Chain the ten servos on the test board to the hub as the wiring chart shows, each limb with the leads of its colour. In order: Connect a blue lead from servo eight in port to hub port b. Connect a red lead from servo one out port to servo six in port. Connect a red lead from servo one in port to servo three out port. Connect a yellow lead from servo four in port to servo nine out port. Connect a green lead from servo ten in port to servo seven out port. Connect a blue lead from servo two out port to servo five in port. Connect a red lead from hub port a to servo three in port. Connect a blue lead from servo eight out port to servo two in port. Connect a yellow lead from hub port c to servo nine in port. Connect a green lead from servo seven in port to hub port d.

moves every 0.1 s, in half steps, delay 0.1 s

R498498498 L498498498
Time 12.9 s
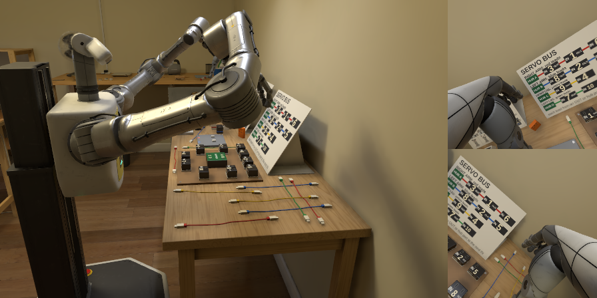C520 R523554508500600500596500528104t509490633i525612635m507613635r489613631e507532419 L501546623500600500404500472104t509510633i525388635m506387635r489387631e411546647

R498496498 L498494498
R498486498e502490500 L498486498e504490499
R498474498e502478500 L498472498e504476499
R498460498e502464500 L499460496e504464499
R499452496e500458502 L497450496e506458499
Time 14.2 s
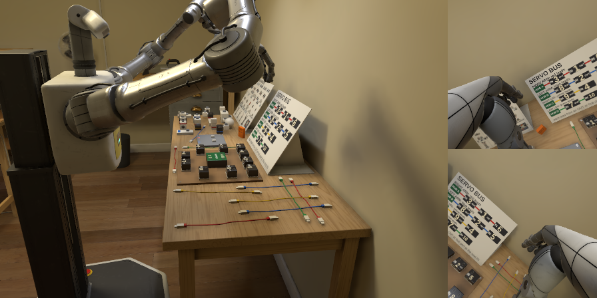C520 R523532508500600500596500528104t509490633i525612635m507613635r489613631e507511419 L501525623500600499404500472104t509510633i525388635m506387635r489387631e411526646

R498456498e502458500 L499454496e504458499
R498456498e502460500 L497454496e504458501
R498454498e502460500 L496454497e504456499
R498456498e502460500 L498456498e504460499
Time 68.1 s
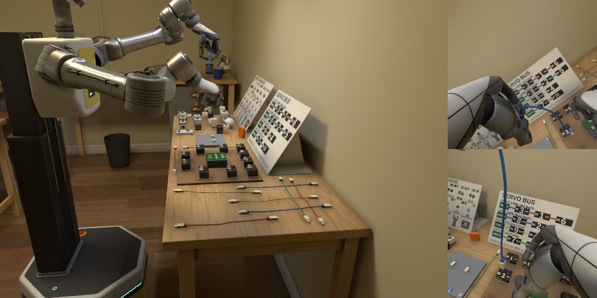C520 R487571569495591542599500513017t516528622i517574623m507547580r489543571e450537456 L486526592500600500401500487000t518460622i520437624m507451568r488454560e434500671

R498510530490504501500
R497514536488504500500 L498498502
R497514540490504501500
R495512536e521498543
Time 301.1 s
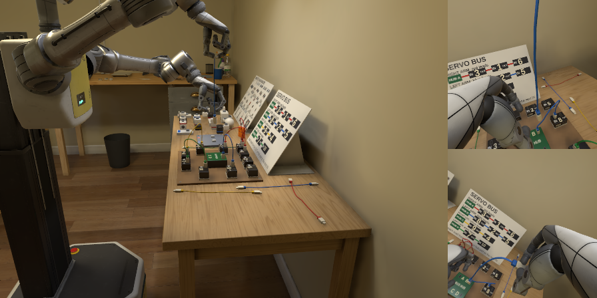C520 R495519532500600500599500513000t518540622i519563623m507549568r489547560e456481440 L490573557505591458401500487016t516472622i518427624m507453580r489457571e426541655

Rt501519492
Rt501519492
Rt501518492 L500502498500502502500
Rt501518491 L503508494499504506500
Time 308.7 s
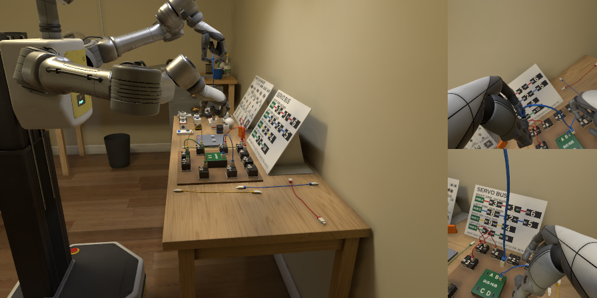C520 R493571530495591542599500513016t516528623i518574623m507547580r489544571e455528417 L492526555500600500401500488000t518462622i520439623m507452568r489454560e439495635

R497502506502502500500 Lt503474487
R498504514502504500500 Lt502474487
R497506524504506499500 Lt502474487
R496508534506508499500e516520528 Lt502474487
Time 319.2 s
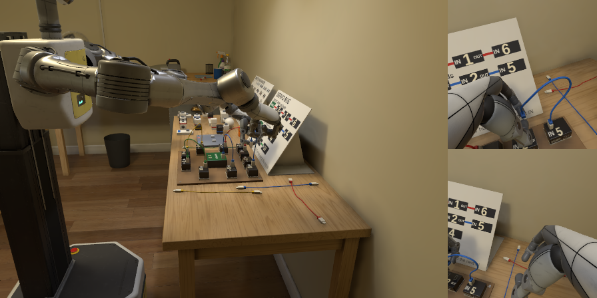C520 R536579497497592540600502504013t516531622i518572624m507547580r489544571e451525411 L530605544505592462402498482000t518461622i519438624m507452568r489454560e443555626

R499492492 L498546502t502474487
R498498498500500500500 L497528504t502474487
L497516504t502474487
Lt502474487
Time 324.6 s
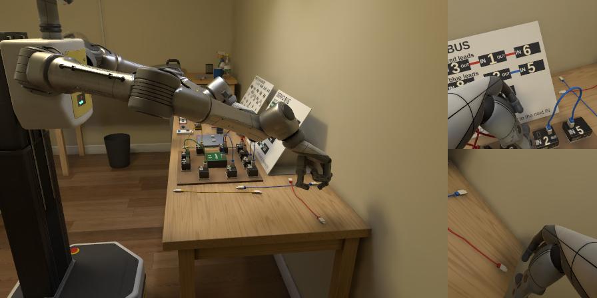C520 R569606453504595469599501516013t516531622i518572624m507547580r489544571e462532429 L528596558509592462403499477012t516469622i518429624m507454577r489456567e437553637

R515544478 L457424549500504502500t500501500
R506532489494500497500 L439434547500506500500t500501500m500500501r500500501
R501516496 L424444544498506500500t500501500i500499499
L411454545498508502500t500501500e443466567
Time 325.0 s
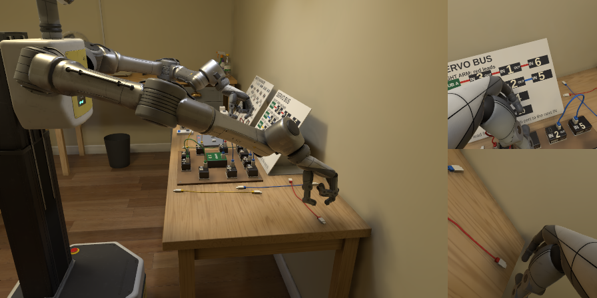C520 R573614449505593463599501516013t516531622i518572624m507547580r489544571e464539436 L518581568508592461402500479013t516470622i518428624m506453580r489456571e431543649

L405458544498508502500t500501500i500499500e437462566
L406458542498508502500t500501500
L412460539498508502500
L421468534498508502500
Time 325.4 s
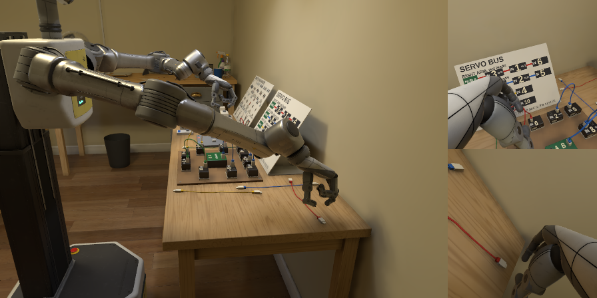C520 R573615449506593463599500516013t516531622i518572624m507547580r489544571e464540437 L500572577507591460401500484015t516471622i518427624m506453580r489456571e418536663

L442474525498506502500
L462484515
L479492507
hold
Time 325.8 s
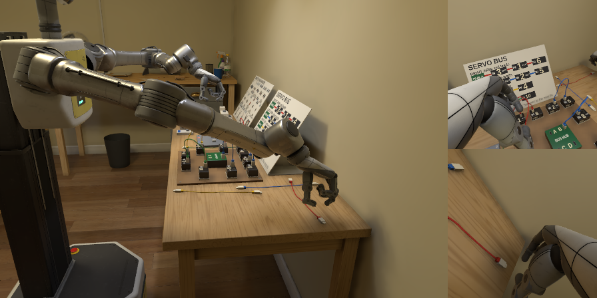C520 R573615449506593463599500516013t516531622i518572624m507547580r489544571e464540437 L489568581505591459401500487015t516472622i518427624m506453580r489456571e407531670

hold
L498498498500502500500
hold
L498498500
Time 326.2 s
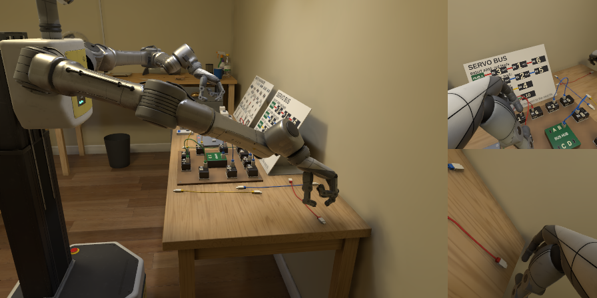C520 R573615449506593463599500516013t516531622i518572624m507547580r489544571e464540437 L489568582505591459401499488015t516472622i518427624m506453580r489456571e406530671

hold
hold
hold
R496498497
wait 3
R500506500500496500500
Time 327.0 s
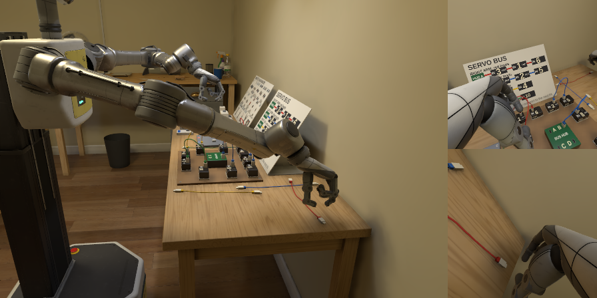C520 R573615448506593463599500516013t516531622i518572624m507547580r489544571e464540436 L489568582505591459401499488015t516472622i518427624m506453580r489456571e406530671

R504518503500492498500
R509534505500486498500
R513544508498482500500
R509546505498486500500
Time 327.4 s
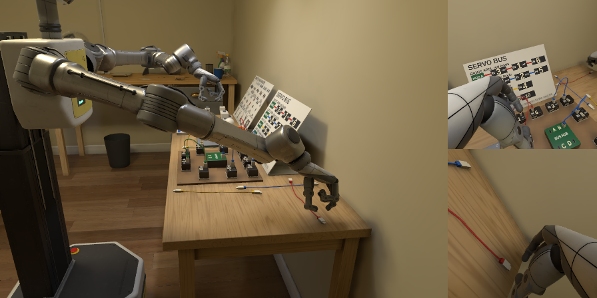C520 R575621449509593464597500525013t516531622i518572624m507547580r489544571e464545441 L489568582505591459401499488015t516472622i518427624m506453580r489456571e406530671

R504542503500492498500
R498530500
R496518501
hold
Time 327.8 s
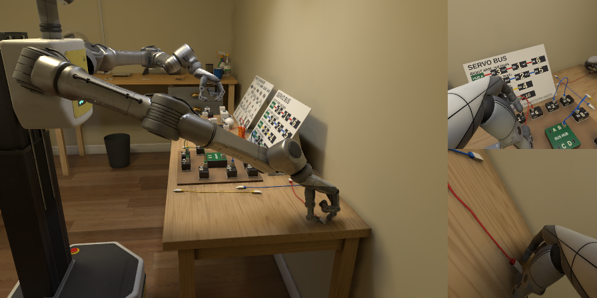C520 R577628450511593464596500528013t516531622i518572624m507547580r489544571e465550446 L489568582505591459401499488015t516472622i518427624m506453580r489456571e406530671

hold
hold
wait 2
R492496499
hold
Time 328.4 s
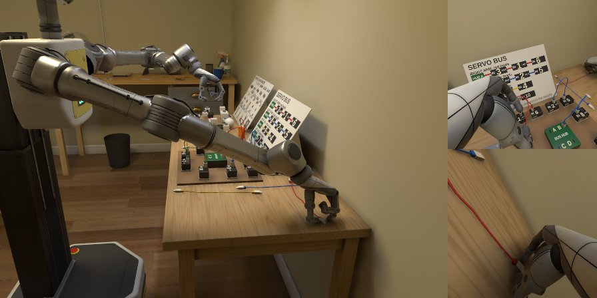C520 R577629450511593464596499528013t516531622i518572624m507547580r489544571e465551447 L489568582505591458401499488015t516472622i518427624m506453580r489456571e406530671

R492496499
hold
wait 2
R494500501
Rt500502500i500498500
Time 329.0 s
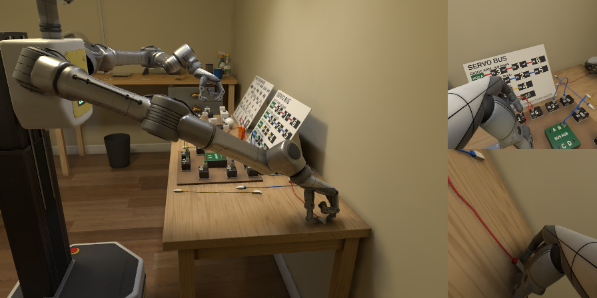C520 R576629450511593464596499528013t516531622i518572624m507547580r489544571e464551446 L489568582505591458401499488015t516472622i518427624m506453580r489456571e406530671

R494500499i500497499
Rt501509498i502491497m500500498r500500498
Rt501516495i503484493m500500496r500500497
Rt501517494i503483493r500500497
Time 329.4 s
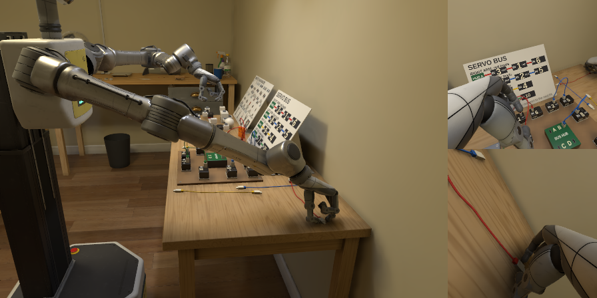C520 R576629450511593464596499528007t517534622i518568623m507547579r489544571e464551446 L489568582505591458401499488015t516472622i518427624m506453580r489456571e406530671

R494498501t499494502i499505503m500500502r500500502
Rt499499501i499503502m500500504
R494500499t500505499i500496499m500500501r499500500
Rt501513496i502489495m500500497r500500497
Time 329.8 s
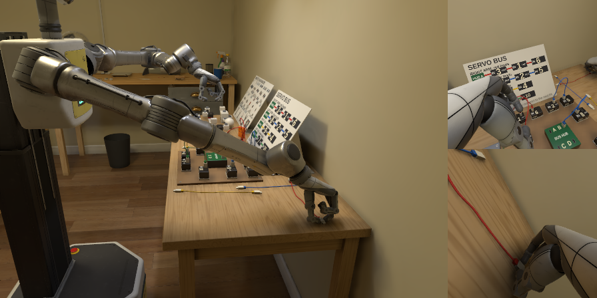C520 R576629450511593464596499528003t517536622i519565622m507547579r489544571e464551446 L489568582505591458401499488015t516472622i518427624m506453580r489456571e406530671

Rt501513496i502488495
Rt501514495i502487494m500500497r500500497
Rt501516494i503486493m500500497r500500497
R496502499t501517493i503484492m500500497r500500497
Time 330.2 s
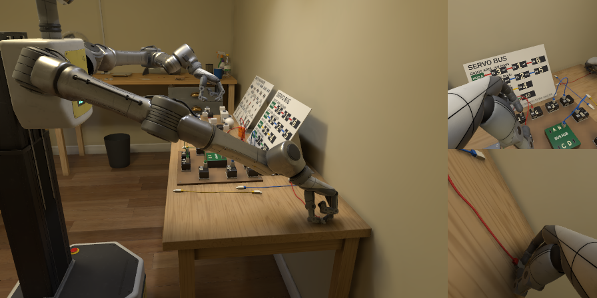C520 R576629450511593464596499528000t518539621i519563622m507547576r489544567e464552447 L489568582505591458401499488015t516472622i518427624m506453580r489456571e406530671

Rt501517493m500500497r500501497
Rt501519492i503483491m500500497r500501497
Rt502519492m500500497r500501497
Rt501519492m500501497
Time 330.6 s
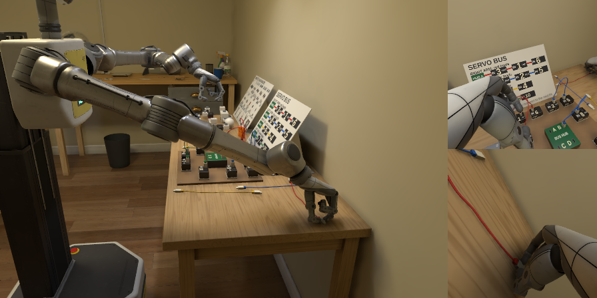C520 R576629450511593464596499528000t518539621i520563622m507547571r489545563e464552447 L489567582505591458401499488015t516472622i518427624m506453580r489456571e406530671

Rt502518492r500501498
R492500501t502518492m500501498r500502499
R492494501t502518492m500501499
R492480501t502518492
